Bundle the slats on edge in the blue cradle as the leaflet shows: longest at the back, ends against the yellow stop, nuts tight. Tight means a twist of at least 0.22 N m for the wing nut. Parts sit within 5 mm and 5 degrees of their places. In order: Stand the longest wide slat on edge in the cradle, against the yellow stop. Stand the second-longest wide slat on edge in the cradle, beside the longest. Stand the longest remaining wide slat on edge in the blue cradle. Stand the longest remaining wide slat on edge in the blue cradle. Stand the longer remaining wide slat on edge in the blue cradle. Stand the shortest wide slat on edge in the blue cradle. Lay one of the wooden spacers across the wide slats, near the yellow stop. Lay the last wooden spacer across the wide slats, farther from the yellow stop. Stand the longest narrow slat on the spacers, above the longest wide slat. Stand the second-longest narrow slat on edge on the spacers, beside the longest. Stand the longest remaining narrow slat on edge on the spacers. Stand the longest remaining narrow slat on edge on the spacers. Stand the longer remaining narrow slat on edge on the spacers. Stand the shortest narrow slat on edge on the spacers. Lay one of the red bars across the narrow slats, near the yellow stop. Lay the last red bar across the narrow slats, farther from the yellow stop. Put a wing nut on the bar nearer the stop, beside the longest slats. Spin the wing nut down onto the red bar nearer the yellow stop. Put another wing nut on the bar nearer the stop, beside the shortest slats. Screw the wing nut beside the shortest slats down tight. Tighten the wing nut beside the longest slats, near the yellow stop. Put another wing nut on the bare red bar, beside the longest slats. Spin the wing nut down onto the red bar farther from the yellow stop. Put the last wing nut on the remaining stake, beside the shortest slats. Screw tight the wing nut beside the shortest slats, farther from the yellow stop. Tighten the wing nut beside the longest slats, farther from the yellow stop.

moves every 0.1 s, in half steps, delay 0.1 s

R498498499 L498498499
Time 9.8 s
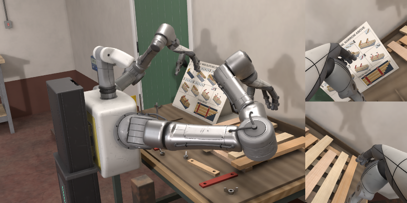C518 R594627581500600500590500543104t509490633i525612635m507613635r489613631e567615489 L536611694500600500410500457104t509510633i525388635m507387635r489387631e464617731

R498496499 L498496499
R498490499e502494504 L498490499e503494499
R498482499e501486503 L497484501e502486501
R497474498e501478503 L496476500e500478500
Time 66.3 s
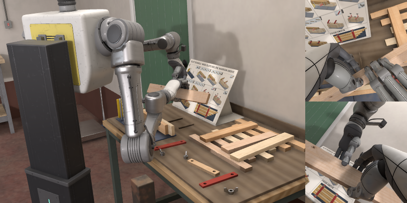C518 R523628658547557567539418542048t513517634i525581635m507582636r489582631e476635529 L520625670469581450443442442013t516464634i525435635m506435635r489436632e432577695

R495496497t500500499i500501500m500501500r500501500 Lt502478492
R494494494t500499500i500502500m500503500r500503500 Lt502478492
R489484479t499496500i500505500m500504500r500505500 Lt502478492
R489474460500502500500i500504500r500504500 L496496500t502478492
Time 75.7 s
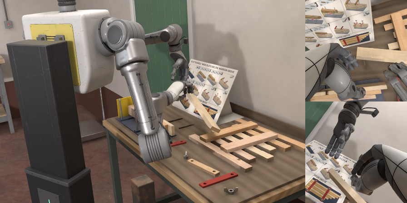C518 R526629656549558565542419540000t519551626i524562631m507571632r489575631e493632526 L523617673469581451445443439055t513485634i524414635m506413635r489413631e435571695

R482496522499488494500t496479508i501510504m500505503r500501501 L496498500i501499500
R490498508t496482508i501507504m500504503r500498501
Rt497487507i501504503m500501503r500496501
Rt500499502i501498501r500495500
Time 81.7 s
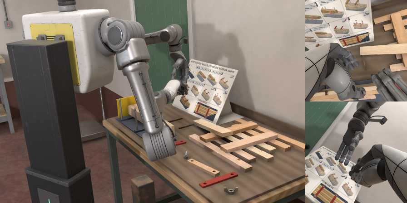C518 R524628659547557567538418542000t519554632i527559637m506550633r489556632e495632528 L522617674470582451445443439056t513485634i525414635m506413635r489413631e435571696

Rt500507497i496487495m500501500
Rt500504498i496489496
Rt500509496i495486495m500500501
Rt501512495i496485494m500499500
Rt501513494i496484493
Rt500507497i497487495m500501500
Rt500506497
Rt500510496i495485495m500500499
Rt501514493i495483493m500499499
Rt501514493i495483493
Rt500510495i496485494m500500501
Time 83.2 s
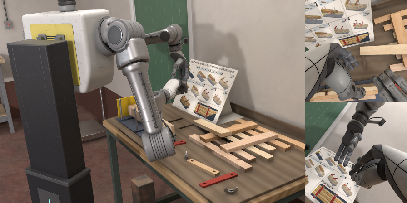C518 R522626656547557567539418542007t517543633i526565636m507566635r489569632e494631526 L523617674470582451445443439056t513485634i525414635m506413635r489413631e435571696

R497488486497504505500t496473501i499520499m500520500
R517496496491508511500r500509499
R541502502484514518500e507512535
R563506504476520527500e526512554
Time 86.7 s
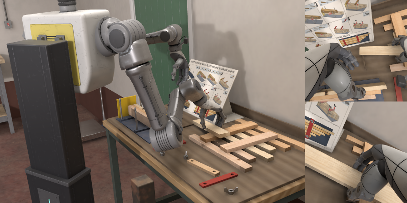C518 R556665642497599510595500530054t513516634i525585635m507586635r489586631e501635549 L523617673470582451445443439056t513485634i525414635m506413635r489413631e435571696

hold
hold
hold
hold
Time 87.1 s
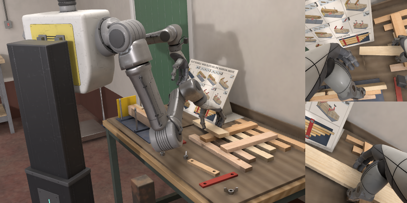C518 R556665642497599510595500530054t513516634i525585635m507586635r489586631e501635549 L522617674470582451445443439056t513485634i525414635m506413635r489413631e435571696

hold
hold
hold
hold
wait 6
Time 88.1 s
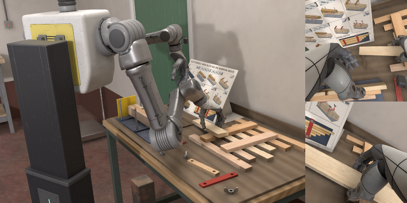C518 R556665642497599510595500530054t513516634i525585635m507586635r489586631e501635549 L523617674470582451445443439056t513485634i525414635m506413635r489413631e435571696

hold
hold
hold
hold
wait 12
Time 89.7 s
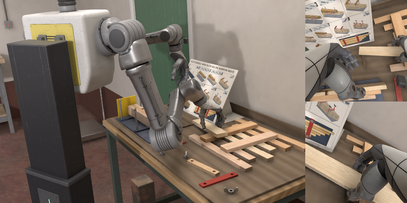C518 R556665642497599510595500530054t513516634i525585635m507586635r489586631e501635549 L523617674470582451445443439056t513485634i525414635m506413635r489413631e435571696

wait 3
Rt501503500i500499500m500498500r500498500
Rt501506500i500495500m500495500r500495500
Rt501506500
Rt500501500i500495500m500495500r500495500 L498498499
Rt500498500i500496500m500495500r500495500
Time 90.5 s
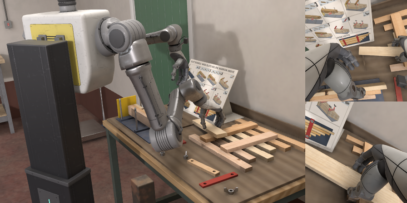C518 R556665642497599510595500530044t514520634i525581635m507582635r489582631e501635549 L522617674470582451445443439056t513485634i525414635m506413635r489413631e435571696

Ri500496500m500495500r500495500
Ri500496500m500495500r500495500
R496492500i500496500m500501500r500495500
R496474500i500496500m500501500r500501500 L496500500502500501500
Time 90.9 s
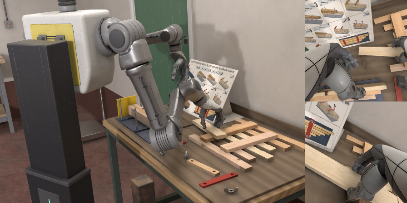C518 R556664642497599510595500530043t513517634i525576635m507577636r489576631e501635549 L523617673470582451445443439056t513485634i525414635m506413635r489413631e435571696

R494450501500500496500i500496501r500502500
R482436506505496489500i500496500e509496501 L498498499
R467432512512488481500i500495500
R445430520519480469500i500494500
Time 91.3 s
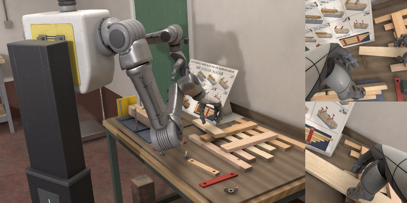C518 R554654643502599512594494532041t513518634i525571635m507579636r489577631e502634548 L523617674469582451445443439056t513485634i525414635m506413635r489413631e435571695

R429428527525474459500
R423432530531472453500i500495500
R423442530532470452500i500494500e470500446
R425454529532470452500i500494500e474496444
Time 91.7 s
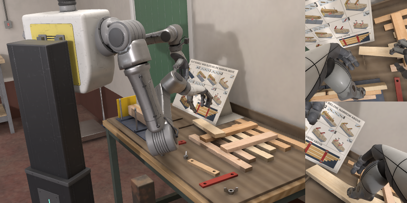C518 R541640649526591532581461544038t513518634i525565636m507579636r489577631e495635539 L523617674469582451445443439056t513485634i525414635m506413635r489413631e435571695

R431462528532470452500i500494500e473494448
R435468525531470453500i500494500e476492455
R441476522528472459500t500504500i500498500m500499500e484492464
R452484517522476469500t501517498i498493497m500495499r500498500e498494477
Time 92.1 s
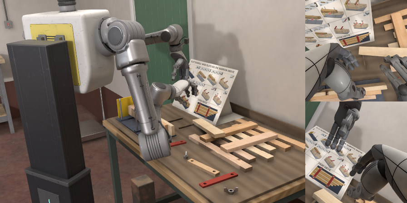C518 R529631656545569557553428546034t513518634i525558636m507579636r489577631e490634530 L523617673469582451445443439056t513485634i525414635m506413635r489413631e435571695

R467492512515484479500t501503500i500497500m500498500r500499500e508496486
R483498508509490489500t500503500i500498500m500496500r500496500e510496495
R493500503t500500501m500495500r500495500e508498498
Rt501504501e506498501
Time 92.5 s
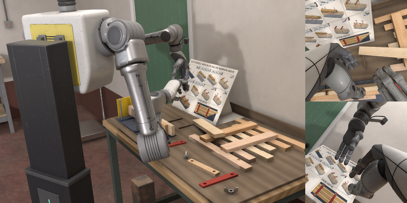C518 R524628659548557567538418543023t514525634i525554636m507575635r489575631e490633528 L523617674469582451445443439056t513485634i525414635m506413635r489413631e435571695

R497498498t501505500m500495500r500495500
Rt501506500m500495500r500495500
Rt501506500m500495500r500495500
Rt501505500m500495500r500495500
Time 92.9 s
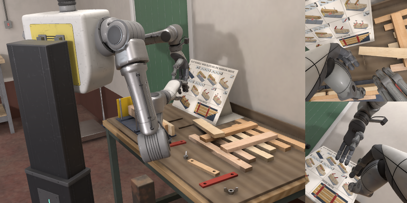C518 R524629659547557567538418543014t515531634i525554635m507568635r489568631e491633528 L523617674469582451445443439056t513485634i525414635m506413635r489413631e435571695

Rt501505500m500495500r500495500 L497498498
Rt501505500m500495500r500495500
Rt501505500m500495500r500495500
R496498500t501505500m500495500r500495500
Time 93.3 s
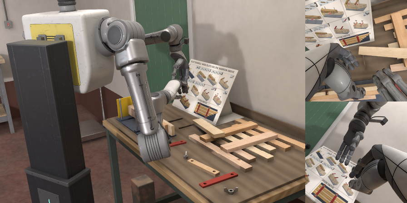C518 R524629659547557567538418543004t516537634i525554635m507562635r489562631e491633528 L523617673469582451445443439056t513485634i525414635m506413635r489413631e435571695

Rt501505500m500495500r500495500
R493496496t500498500i500509500m500504500r500504500 L488496509e493488512
R490490486t499493500i500514501m500509500r500510500 L470492526e473474533
R486484482t498489500i500516501m500513500r500513500 L449488548e453476546
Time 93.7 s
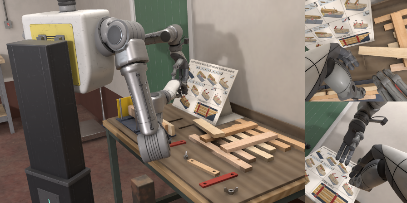C518 R523628658547557567538418543002t517540634i525558635m507560635r489560631e490633527 L522617675469582452445443439056t513485634i525414635m506413635r489413631e433569698

R481480481t498488500i500513500m500512500r500511500 L432484564
R491486485496504502500t498489500i500511500m500512500r500511500 L424484573
R506496490490510508500t498489499i500511499m500511500r500511500 L422482576
R527504491483518516500t498489500i500511500m500511500r500512500 L431484565
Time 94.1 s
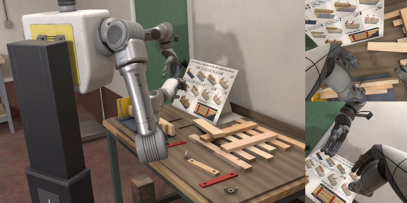C518 R521626654547559565540420544032t515527634i525575636m507575635r489575631e487633525 L508614688470582452445443439056t513485634i525414635m506413635r489413631e418567708

R541508490475528525500t498490500i500509500m500510500r500510500 L448488550
R552512488469534530500i500506500e491522575 L467492531499500502500
R555514487466536535500e501520593
R558520486465538537500e528514600 L496498502
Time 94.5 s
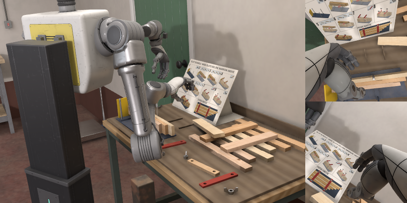C518 R531629652545577544562437546054t513516634i525586636m507587635r489587631e485637538 L498612698470582451445443439056t513485634i525414635m506413635r489413631e410566712

R558528486465538537500e544508603
R561540486467538538500e557500594
R562556484469538539500e555494581
R560566483473536540500e540492572
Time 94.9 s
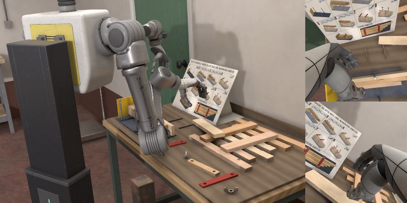C518 R543637648528595514587468538055t513515634i525587635m507587635r489587631e494637555 L499612698469582451445443439056t513485634i525414635m506413635r489413631e410566712

R554570484477534537500e521494565
R542564489485526528500e519494545
R526552493491516515500e519494519 L497498498
R510534495496508507500e514496504
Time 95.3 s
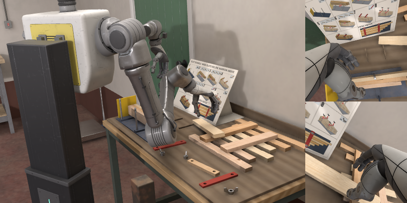C518 R552652645506600497598495521055t513515634i525587635m507587635r489587631e498636563 L499612698469582451445443439056t513485634i525414635m506413635r489413631e410566712

R502514497e505498503
hold
hold
hold
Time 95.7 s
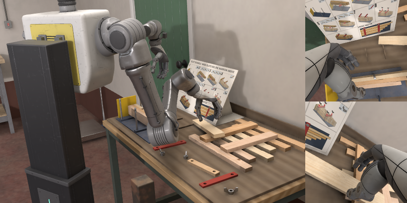C518 R553655644504600496598497519055t513515634i525587635m507587635r489587631e499636563 L499612697469582451445443439056t513485634i525414635m506413635r489413631e410566712

hold
hold
L499498497
hold
hold
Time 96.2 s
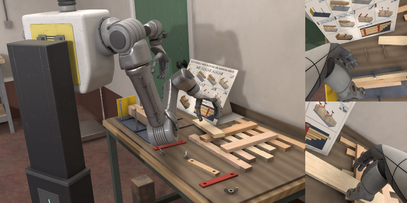C518 R553655644504600496598497519055t513515634i525587635m507587635r489587631e499636563 L499612697469582451445443439056t513485634i525414635m506413635r489413631e411566712

R500498500
hold
R498500499
R499516494
R500532493
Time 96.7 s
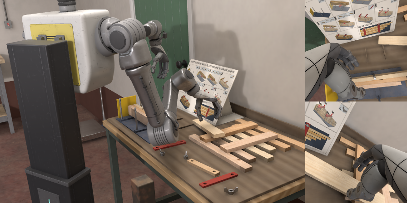C518 R553656644504600496598497519055t513515634i525587635m507587635r489587631e498636563 L499612697469582451445443439056t513485634i525414635m506413635r489413631e411566712

R500536493501498498500
R500532493
R500526493
R500520496
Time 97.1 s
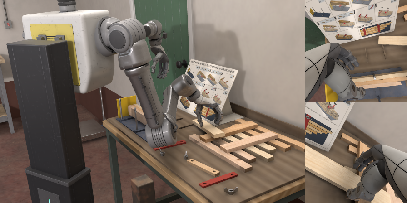C518 R554663643505600496598496520055t513515634i525587635m507587635r489587631e497636559 L499612697469582451445443439056t513485634i525414635m506413635r489413631e411566712

R499518497
R498516496
R498510496
hold
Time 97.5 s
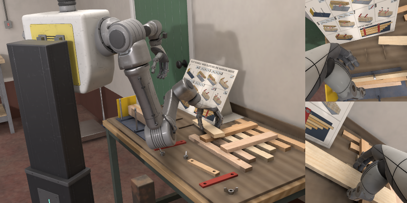C518 R554667642505600496598496520055t513515634i525587635m507587635r489587631e496637558 L499612697469582451445443439056t513485634i525414635m506413635r489413631e411566712

hold
hold
Rt501506500i500497500m500496500r500497500 L503500495
Rt501507500i500495500m500495500r500495500 L510500487
Rt501507500m500495500r500495500 L515502479
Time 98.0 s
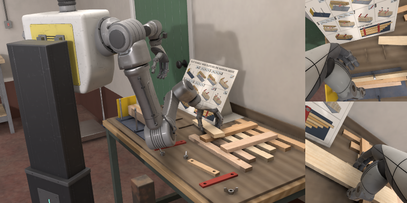C518 R554667642505600496598496520052t513517634i525585635m507585635r489586631e496637558 L500612697469582451445443439056t513485634i525414635m506413635r489413631e412566711

Rt500500499i500495500m500495500r500495500 L521502473
Rt500507499i500497500m500498500r500499500 L530504467
Rt502521496i499491499m499495499r500498500 L535506463
Rt503534491i499485497m499493498r500496499 L537506459
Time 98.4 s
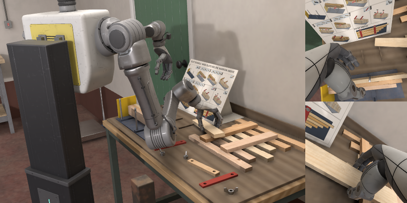C518 R554667642505600496598496520047t513519634i525582636m507582636r489582631e496637558 L505613691469581451445443439056t513485634i525414635m506413635r489413631e418567708

R498494499t503536489i499482496m499491497 L538506458
R498472499t503535489i499480495m500489497r500495499 L539508456
R494446501501498498500t503535490e515496509 L539508456
R481430507508492491500t503534489e509498496 L535506458499500497500
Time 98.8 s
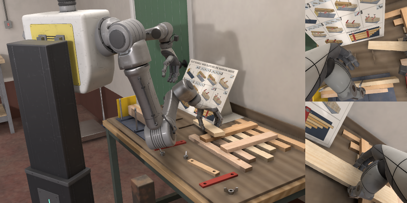C518 R554664642505600496598496520044t514522634i525582636m506582635r489582631e497636559 L514615683469581451445442439056t513485634i525414635m506413635r489413631e427568703

R465426514514484481500t503535489e498500480 L532504463
R446422518523474470500t503535489e489502458 L525502468
R432420526530466462500t503535489e488500440 L519502474
R428426526533462459500t503535489e489496430 L513502480
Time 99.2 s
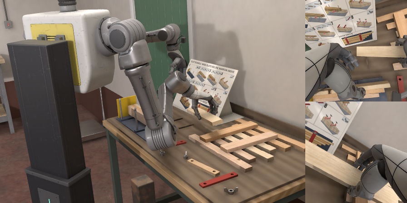C518 R547649646521597510592477532044t514522634i525581635m507582635r489582631e495637551 L521616676469581451445442440056t513485634i525414635m506413635r489413631e433568698

R429436527534462457500t503535489e496492427 L509500489
R434448527535462458500t503535489
R438458525535460458500t503535489
R441464522534460457500t503535489
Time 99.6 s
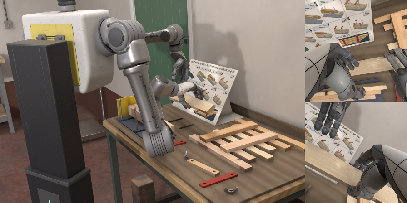C518 R534635653542582540569443544044t514521634i525581635m507582635r489582631e494634536 L523617674469581451445443439056t513485634i525414635m506413635r489413631e435568697

R444472522531462461500t503535489e524480449
R456480518525470471500t503535489e529484469 L497498498
R469490512516478482500t503535489e527488484
R484496507510488492500t503535489
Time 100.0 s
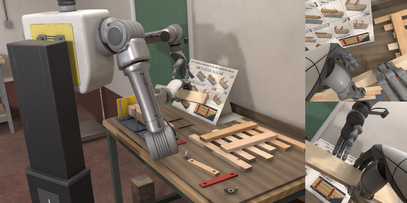C518 R525629658548560564542420544044t514521634i525581635m507582635r489582631e498631528 L523617673470582451445443439056t513485634i525414635m506413635r489413631e435568697

Rt503535489
Rt503535489
Rt503535489
Rt503535489
